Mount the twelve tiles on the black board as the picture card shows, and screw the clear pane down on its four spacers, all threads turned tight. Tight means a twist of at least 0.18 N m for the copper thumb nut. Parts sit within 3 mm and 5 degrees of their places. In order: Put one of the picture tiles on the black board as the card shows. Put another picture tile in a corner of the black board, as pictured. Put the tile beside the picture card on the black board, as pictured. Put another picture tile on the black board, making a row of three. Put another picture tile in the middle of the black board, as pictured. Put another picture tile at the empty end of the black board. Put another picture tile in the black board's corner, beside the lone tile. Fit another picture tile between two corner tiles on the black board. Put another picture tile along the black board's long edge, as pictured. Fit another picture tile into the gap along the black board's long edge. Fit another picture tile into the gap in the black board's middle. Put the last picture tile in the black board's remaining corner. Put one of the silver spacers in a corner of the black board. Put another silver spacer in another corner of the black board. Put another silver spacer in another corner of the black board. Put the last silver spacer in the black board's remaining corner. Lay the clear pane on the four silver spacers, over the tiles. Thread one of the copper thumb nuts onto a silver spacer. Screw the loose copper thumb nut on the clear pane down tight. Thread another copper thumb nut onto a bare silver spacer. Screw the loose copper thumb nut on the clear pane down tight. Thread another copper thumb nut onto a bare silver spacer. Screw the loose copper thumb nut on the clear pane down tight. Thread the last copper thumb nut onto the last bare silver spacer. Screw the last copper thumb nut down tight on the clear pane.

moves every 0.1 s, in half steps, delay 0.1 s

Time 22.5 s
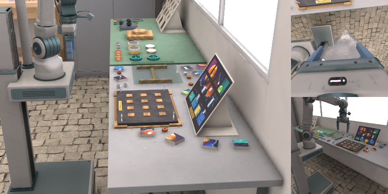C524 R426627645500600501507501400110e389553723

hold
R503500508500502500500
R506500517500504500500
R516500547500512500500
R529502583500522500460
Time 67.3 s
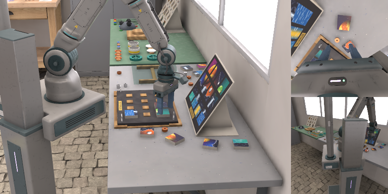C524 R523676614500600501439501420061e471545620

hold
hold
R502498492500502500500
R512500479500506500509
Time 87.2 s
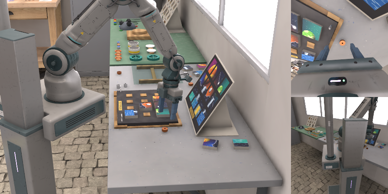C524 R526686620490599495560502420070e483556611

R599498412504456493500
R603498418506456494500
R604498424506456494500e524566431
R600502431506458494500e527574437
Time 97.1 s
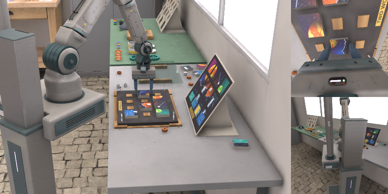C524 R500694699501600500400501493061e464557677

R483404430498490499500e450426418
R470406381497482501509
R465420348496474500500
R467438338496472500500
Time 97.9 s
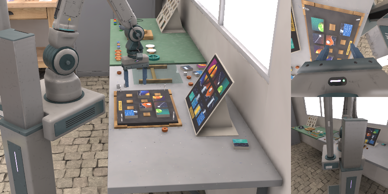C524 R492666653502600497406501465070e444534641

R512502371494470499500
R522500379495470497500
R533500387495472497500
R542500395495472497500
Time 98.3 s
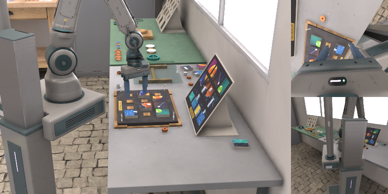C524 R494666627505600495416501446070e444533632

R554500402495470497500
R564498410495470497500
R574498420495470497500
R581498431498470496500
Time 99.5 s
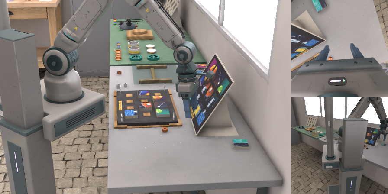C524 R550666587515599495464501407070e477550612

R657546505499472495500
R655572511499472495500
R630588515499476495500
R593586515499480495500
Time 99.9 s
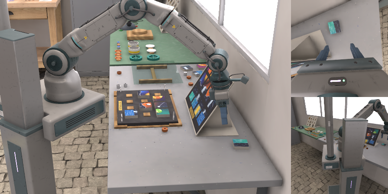C524 R582674587518598498485501401070e496573608

R550574513499488495500
R520560509500494496500
R504538505
R502518501
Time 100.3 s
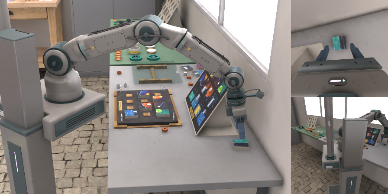C524 R595690590520598500495501400070e506592606

R499504502
R499502502
hold
hold
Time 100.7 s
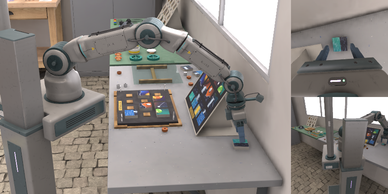C524 R595693590521598500495501400070e507593606

R497498501
hold
R497504501
R498512499
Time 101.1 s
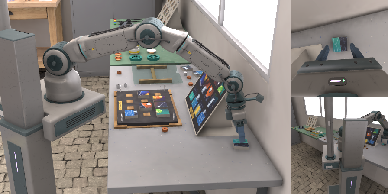C524 R595693590521598500495501400070e507593606

R499522497
R499528497500502500500
R498530499
R500526500
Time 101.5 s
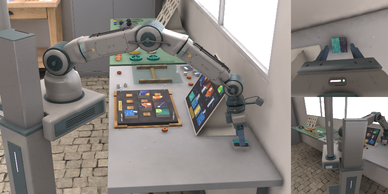C524 R595697589521598500494501400070e507596606

R499520502
R499510502
R497502501
hold
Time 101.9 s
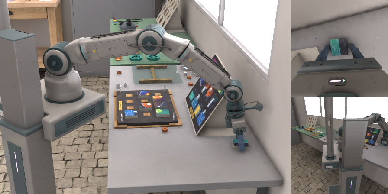C524 R596701589521598500494501400070e508599606

R498500499500500500477
hold
hold
hold
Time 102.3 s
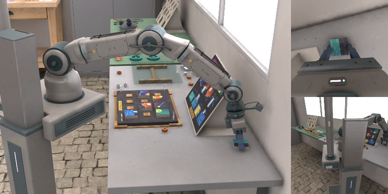C524 R595701589521598500494501400055e508600606

hold
R499498502500500500490
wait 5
R496498502
hold
hold
hold
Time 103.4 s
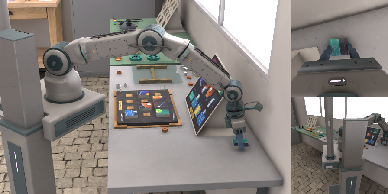C524 R595701589521598500494501400055e508599606

R499476502
R499452502
R492422502498498499500
R477406500500496500500
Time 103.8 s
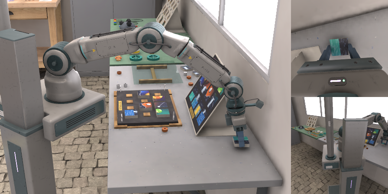C524 R596697589521598500494501400055e507596606

R438392499500486500500
R394390499500476500500
R363390506500468500500
R349394517501464503500
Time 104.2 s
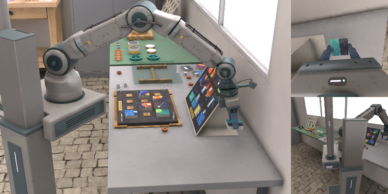C524 R584676589521598501503501400055e497574605

R350394528501462503500
R353392538501462503500
R361392544501462503500
R369400551501462503500
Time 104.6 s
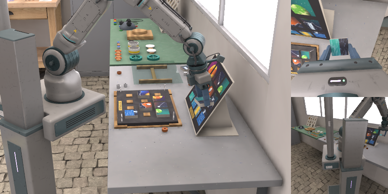C524 R554654594521598507529500404055e470547605

R376430555501462503500
R382460561502462501500
R391480569502462501500
R399488575502462501500
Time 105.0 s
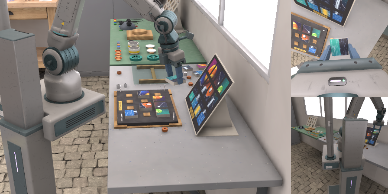C524 R528639605518598512553500415055e445534614

R404494583501460503500
R409498589499460502500
R417500595500462500500
R422504603502462501500
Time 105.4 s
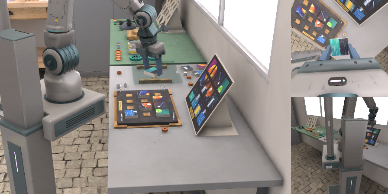C524 R508637621513598516574500433055e428530625

R431518608502462501500
R439538613502462501500
R445568616502462501500
R449590621502462501500
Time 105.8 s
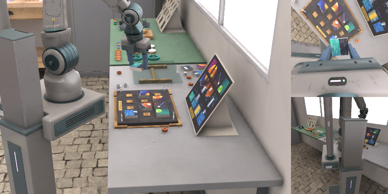C524 R494641644509598519589500455055e419529631

R457602630500462500500e619512479
R469602637500462500500
R479596640503464499500e673546512
R481594641504466500500e659560557
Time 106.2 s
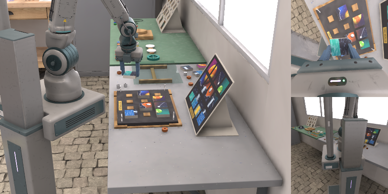C524 R485661669503598519598501481055e441532628

R482594623503470499500e626566589
R485594598501474498500e592566604
R492584562501484498500e560556592
R496570528501492498500e540546571
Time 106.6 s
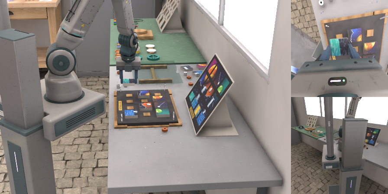C524 R482681694498598520600501503055e468545644

R500546504e522530543
R498522499e509514521
R500508500500500500500e502506508
Re501502505
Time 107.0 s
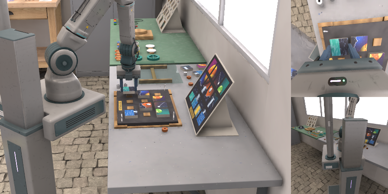C524 R482691698498598521600501507055e473552654

hold
R498500499
hold
hold
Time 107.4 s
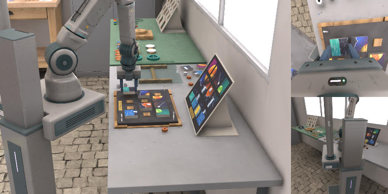C524 R482692698498598520600501507055e474552655

hold
hold
hold
R499500495
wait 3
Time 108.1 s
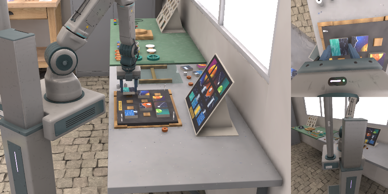C524 R482692697498598520600501507055e474552654

R500506500
R501514498
R501518498
R498518499
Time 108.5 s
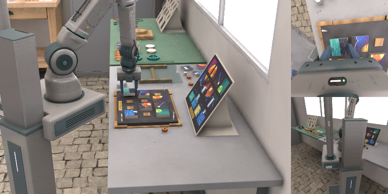C524 R482694697497598520600501507055e475553655

R498516499
R499514497
R499508497
R499504497
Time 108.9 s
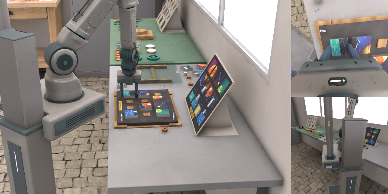C524 R482697698498598521600501507055e476555658

hold
hold
R499502497500500500514
R499502497500500500506
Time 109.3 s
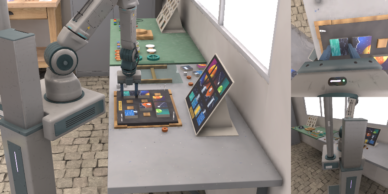C524 R482697698497598521600501507061e476555658

hold
hold
R498500499
hold
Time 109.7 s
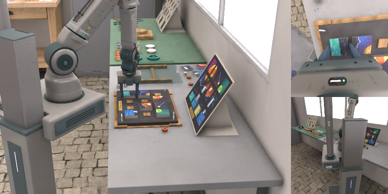C524 R482697697497598521600501507061e477556658

hold
hold
R498480499
R497458498
R496432502498500499500
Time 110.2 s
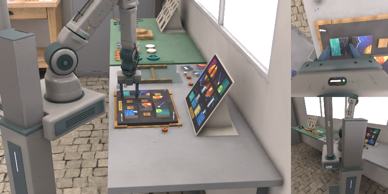C524 R482696697497598521600501507061e476555657

R497418510496500500500
R494418534487500499500
R492432553478500499500
R490460561474500497500
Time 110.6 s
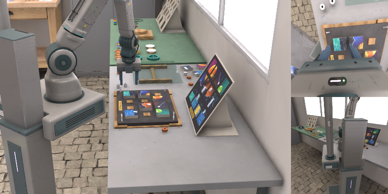C524 R482681700498599516600501507061e468546649

R492486553476500498500
R493500533485500498500
R498500511
R497498501500500500500
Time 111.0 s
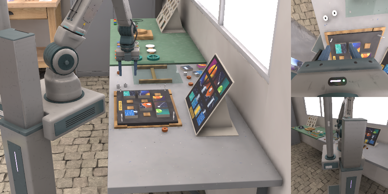C524 R481676711499600501600501507061e463547659

R498500499
hold
hold
hold
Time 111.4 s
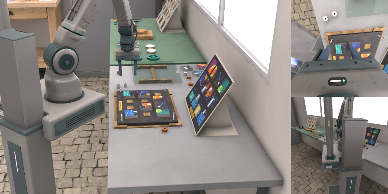C524 R481676711499600500600501507061e463547660

B500500506
B500500516
R498498499 B500500530
R496498500 B500500542
B500500553
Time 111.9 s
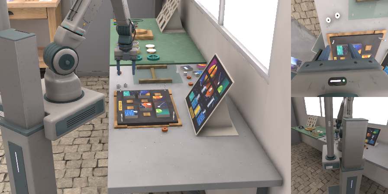C524 R477676714499600500599501510061e462547662

B500500561
R497500500 B500500568
B500500574
B500500579
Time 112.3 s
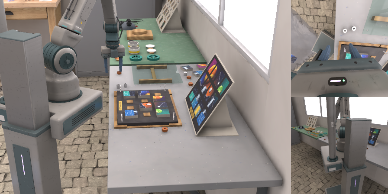C524 R459676724499600500596501527061e453547670

B500500582
B500500583
B500500582
B500500579
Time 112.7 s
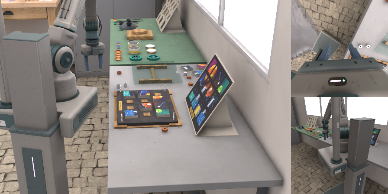C524 R433676732499600500588501548061e439547678

B501500575
B501500569
B500500561
B499500551
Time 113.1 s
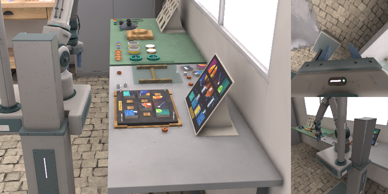C524 R407676734499600500575501566061e424547683

R502500499 B500500541
B500500530
R502500501 B500500518
B501500506
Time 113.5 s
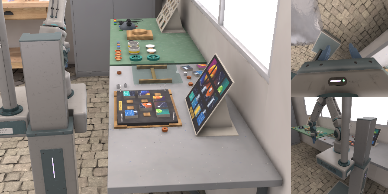C524 R392676733499600500566501575061e416547684

B505500500
B513500499
R500500502 B522500499
B530500499
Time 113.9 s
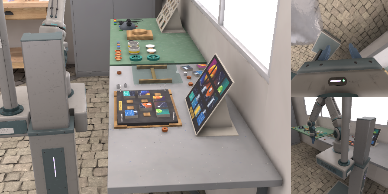C524 R390676734499600500565500576061e415547687

B538500500
B545500500
B552500501
B557500500
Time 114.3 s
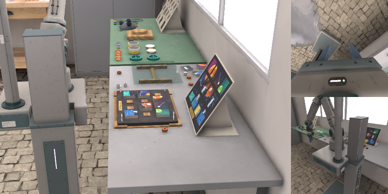C524 R388676749499600500565501576061e412547701

B562500501
B567500501
R499500498 B571500500
B573500500
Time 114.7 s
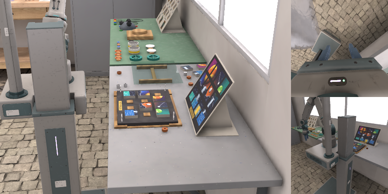C524 R384676775499600500565501576061e408547726

B574500500
B574500500
B574500500
B572500500
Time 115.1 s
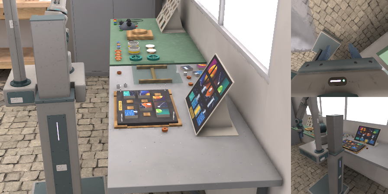C524 R379676805499600500565501576061e404547756

B570500501
B567500501
B562500500
B557500500
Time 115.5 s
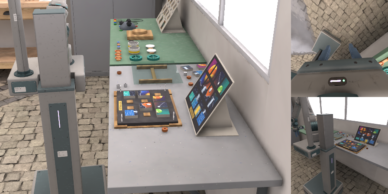C524 R374676834499600500565501576061e399547785

B551500500
B544500500
B537500500
B529500500
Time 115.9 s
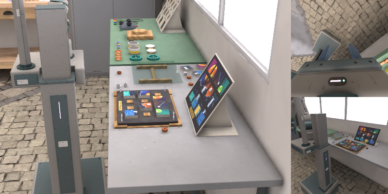C524 R371676855499600500565501576061e395547807

B521500500
B512500500
B505500499
B500500496
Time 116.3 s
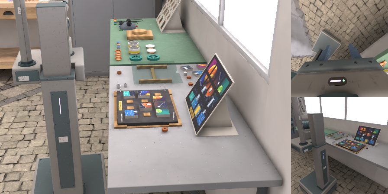C524 R369676865499600500565501576061e394547816

B499500489
B500500481
B500500473
R502500501 B500500467
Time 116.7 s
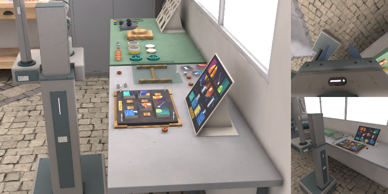C524 R372676865499600500567501574061e396547816

R502500499 B500500461
B500500455
B500500449
R502500499 B500500443
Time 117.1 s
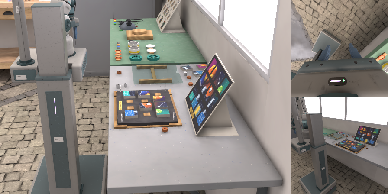C524 R385676866499600500575501567061e403547815

B500500438
B500500433
B500500429
B500500424
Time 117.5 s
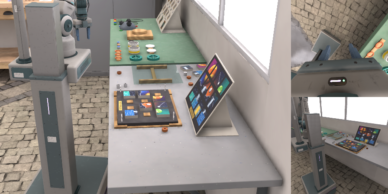C524 R406676865499600500585501553061e415547811

B500500420
B500500417
B500500415
B500500413
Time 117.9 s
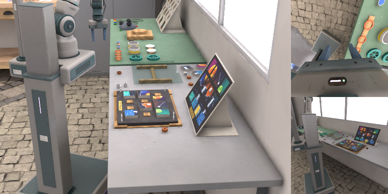C524 R432676858499600500595501532061e429547804

B500500411
B500500410
R501500498 B500500410
B500500410
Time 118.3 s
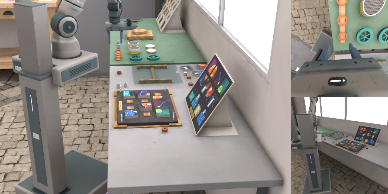C524 R459676843499600500600501508061e442547792

B500500411
B500500412
B500500414
B500500417
